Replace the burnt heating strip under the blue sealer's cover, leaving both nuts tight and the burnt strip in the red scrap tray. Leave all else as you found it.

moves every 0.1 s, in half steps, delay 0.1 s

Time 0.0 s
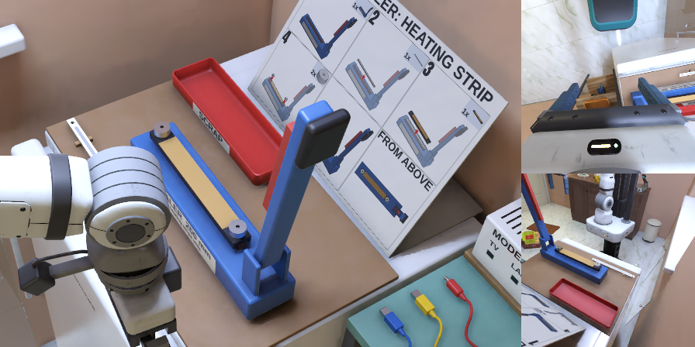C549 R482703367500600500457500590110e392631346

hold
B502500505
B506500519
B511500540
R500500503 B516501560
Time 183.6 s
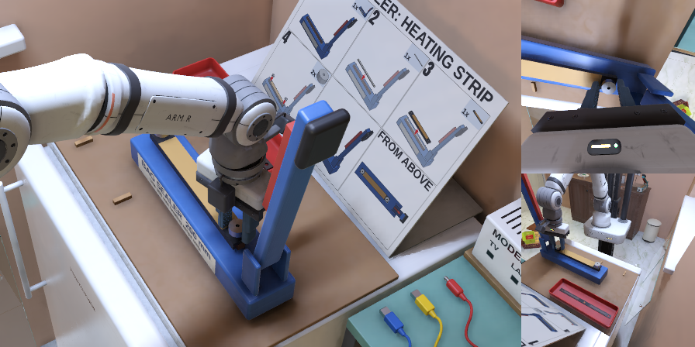C549 R508747437502600497577497437033e444644387

R500500500499420503500
R500500500498400504500
R502500499498396504500
R500500500499394503500
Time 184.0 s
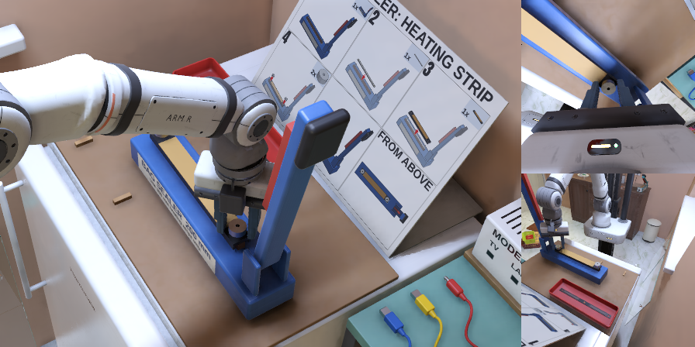C549 R508747437501600497599498487033e444644387

R500498500499394503500
R500498500497394502500
R500500500497396502500
R500500500498396504500
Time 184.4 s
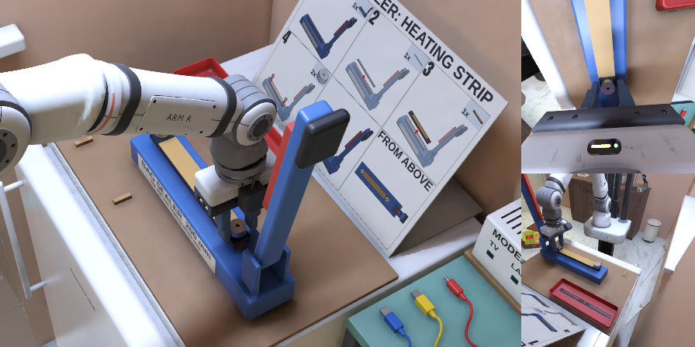C549 R508747437502600497580500559033e444644387

R500500500498396504500
R500498500498394504500
R500500500499394503500
R500500500499394503500
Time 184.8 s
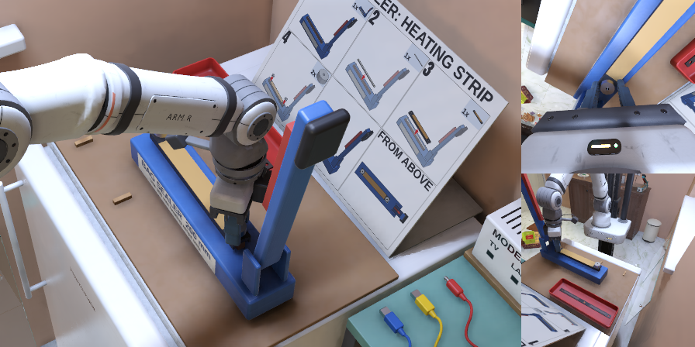C549 R508747437502600497518503598033e444644387

R499500498498396504500
R497498499498396504500
R500500500498394504500
R500500500498394501500
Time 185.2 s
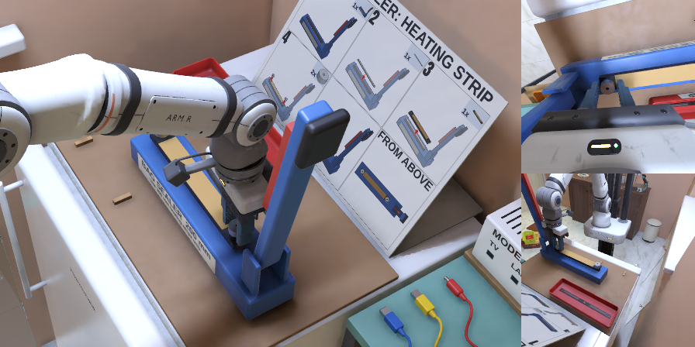C549 R508747437502600497446503584033e444644387

R500500500498396501500
R499498498498396504500
R499500498498402504500
R500500500498436501500
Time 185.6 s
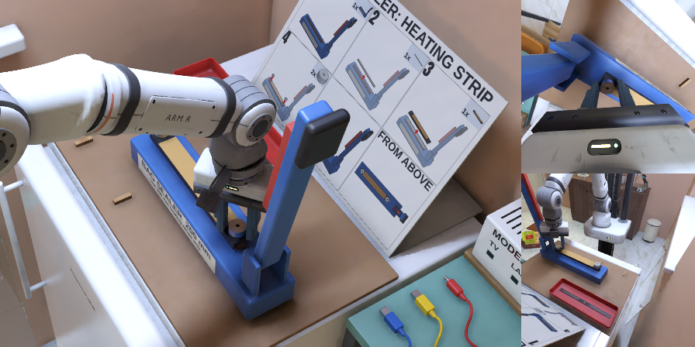C549 R508747436502600497403502524033e444644387

R500500500500474500500
hold
R500500500500500500467
hold
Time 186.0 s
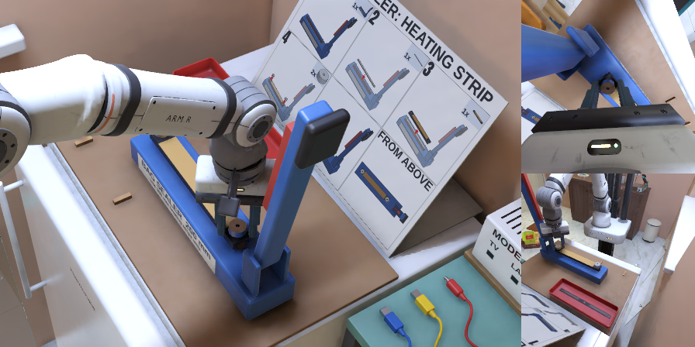C549 R509747437502600497400502505033e444644387

hold
hold
R499500498500508500500
R499500498500544500500
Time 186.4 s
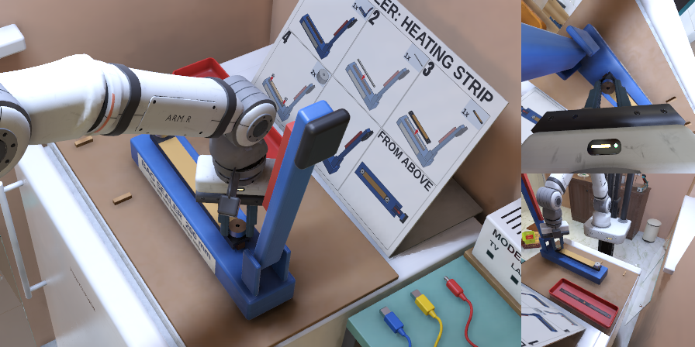C549 R509747437502600497400502505024e444644387

R500500500501580497500
R500500500502600496500
R500498500502606496500
R500498500501606497500
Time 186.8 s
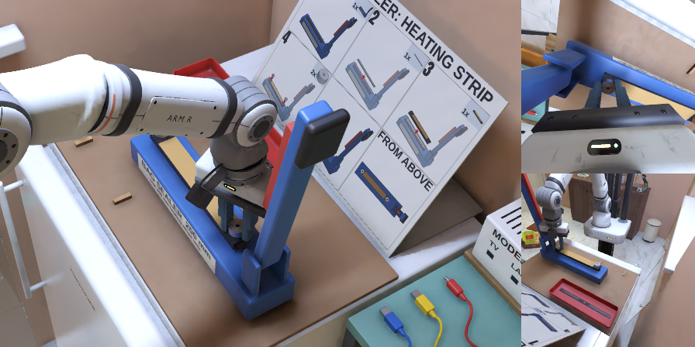C549 R509747437502600497418503558024e444644387

R500498500501606497500
R500498500502604496500
R498498501502604496500
R498498501501606497500
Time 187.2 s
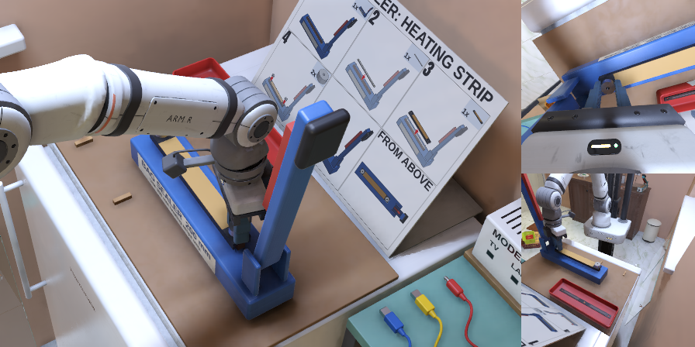C549 R509747437502600498480503598024e444644387

R497498499501606497500
R498500501502606496500
R498500501502606496500
R498500501502604496500
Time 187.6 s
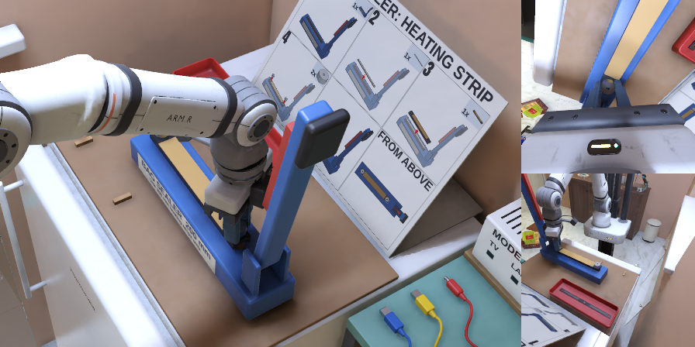C549 R508747437502600497554502584023e444644387

R498500501502604496500
R498500501502606496500
R498500501502606496500
R498498501504606495500
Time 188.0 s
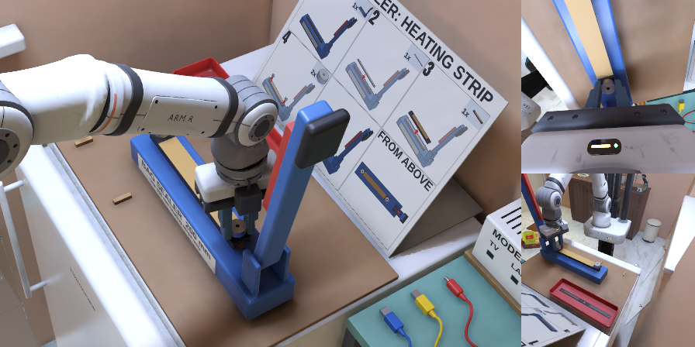C549 R508747437501600497597500525023e444644387

R498498501503606493500
R499498503501604494500
R499498503501598494500
R499498503501564494500
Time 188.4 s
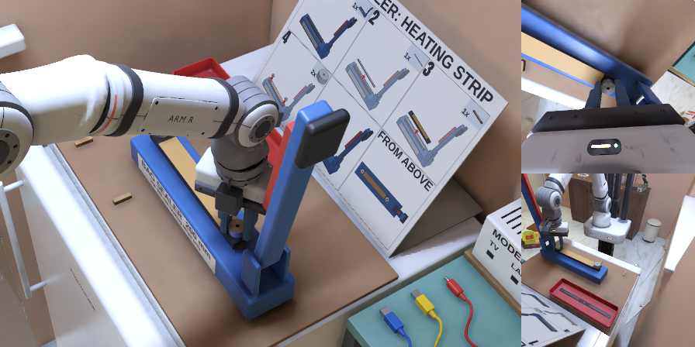C549 R508747437500600497588498452023e444644387

hold
R501498502499504498500
hold
hold
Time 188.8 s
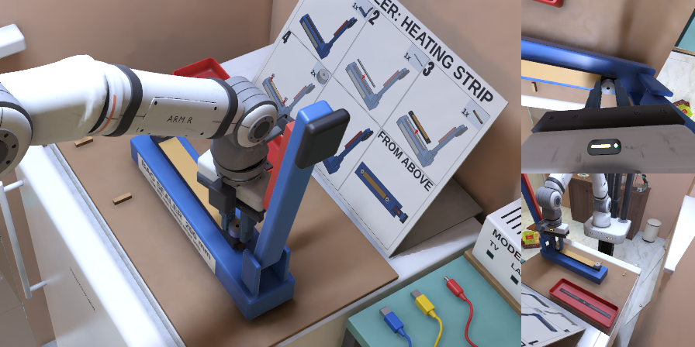C549 R508747437501600498577498436023e444644387

R500498500499498498514
R500498500499498498510
hold
hold
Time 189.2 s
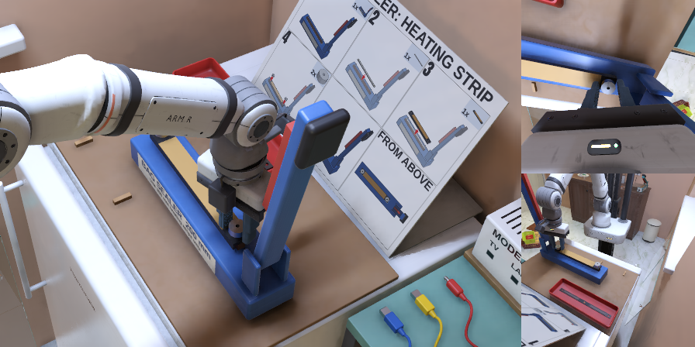C549 R508747437502600497577497436033e444644387

R500500500500492500500
R500500500498454501500
R500500500498412501500
R500500500498390504500
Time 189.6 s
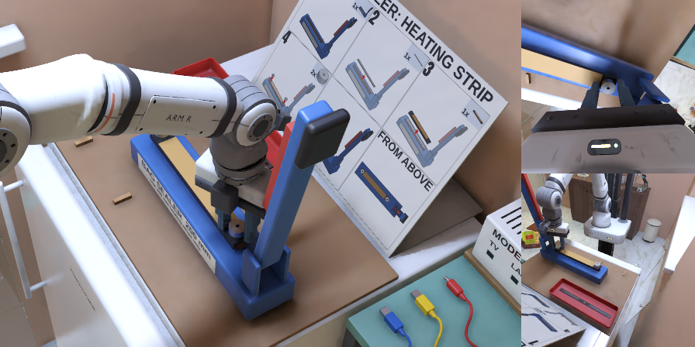C549 R508747437502600497589497454033e444644387

R499498498498386504500
R500500500498386504500
R500500500498386504500
R500500500498386504500
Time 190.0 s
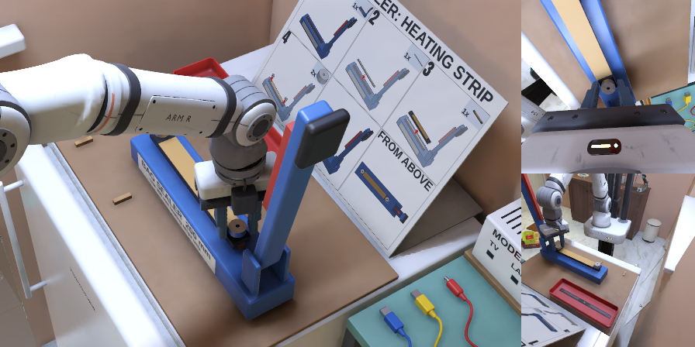C549 R508747437502600497594499533033e444644387

R500500500498386504500
R500500500498386504500
R500500500498386504500
R500500500498384504500
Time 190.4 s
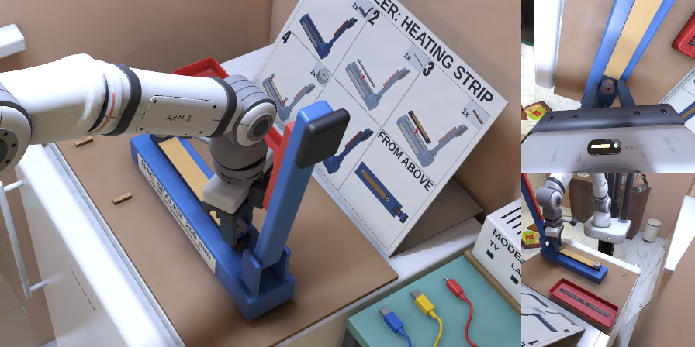C549 R508747437502600497540502592033e444644387

R499498498499384503500
R497500499498386504500
R498500501498386504500
R501500502498386504500
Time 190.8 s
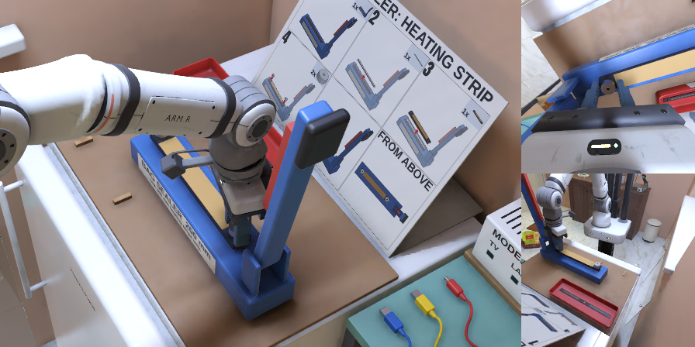C549 R508747436502600497460504592033e444644387

R502500499498386504500
R499500498498386504500
R500500500499392503500
R500500500498430501500
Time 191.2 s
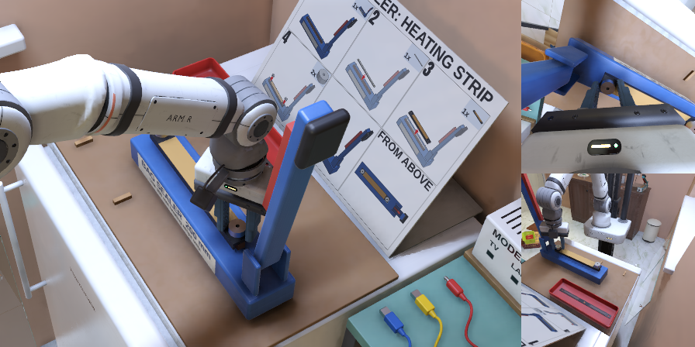C549 R508747437502600497406502533033e444644387

hold
R498500501500496500500
R500498500500500500467
R500498500
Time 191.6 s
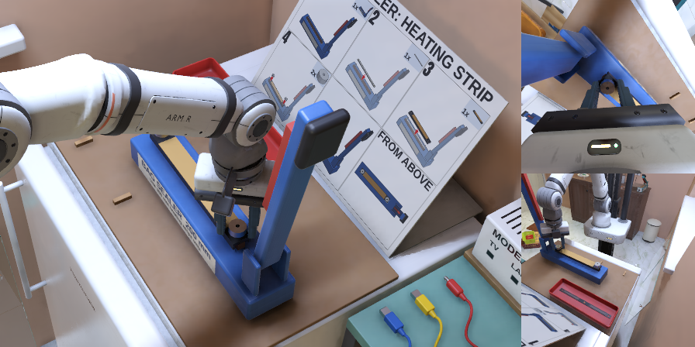C549 R508747437502600497401502513033e444644387

hold
hold
R498500501502508499500
R498500501502546499500
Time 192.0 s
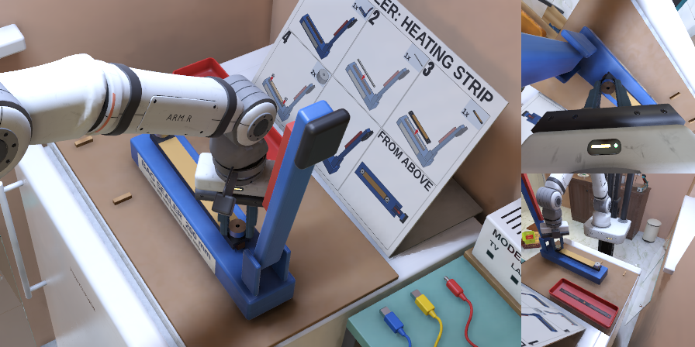C549 R509747437502600497401502513025e444644387

R498500501501588497500
R498500501502610496500
R498500501502616496500
R498500501502616496500
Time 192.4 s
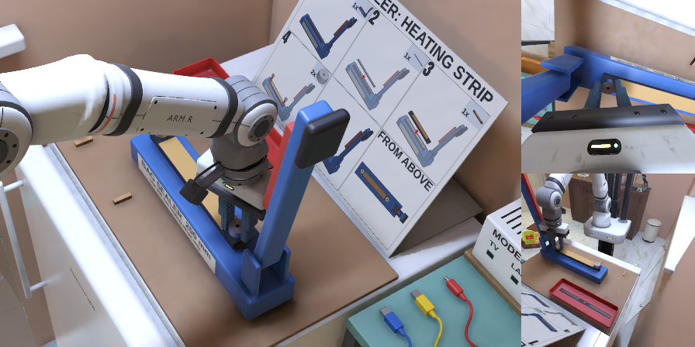C549 R509747437502600497426503567025e444644387

R498500501502616496500
R498500501502616496500
R498500501502616496500
R498500501502616496500
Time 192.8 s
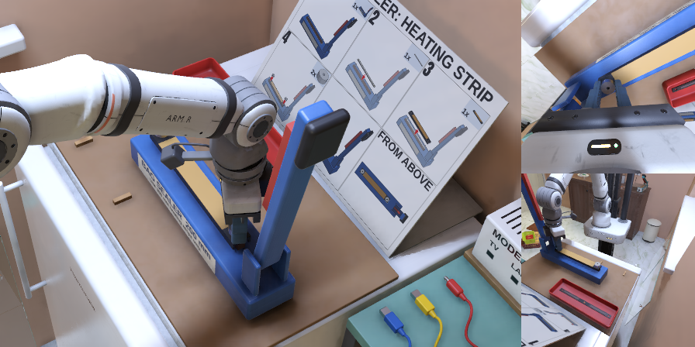C549 R508747437502600497499503600024e444644387

R498500501502616496500
R498500501503618498500
R498500501503618498500
R498500501502616496500
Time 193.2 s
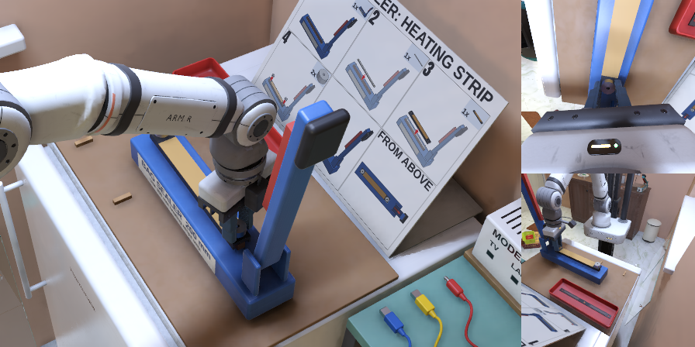C549 R508747437501600497573501568024e444644387

R498500501502614496500
R500500500502616496500
R500500500502616496500
R500500500501616494500
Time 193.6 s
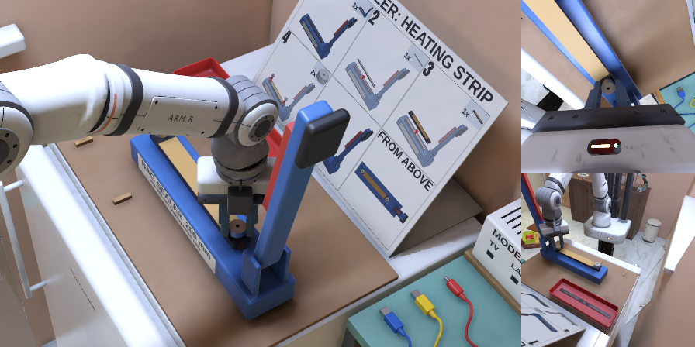C549 R508747437501600497600499492024e444644387

R500500500501606494500
R500500500501568494500
R500498500501528497500
hold
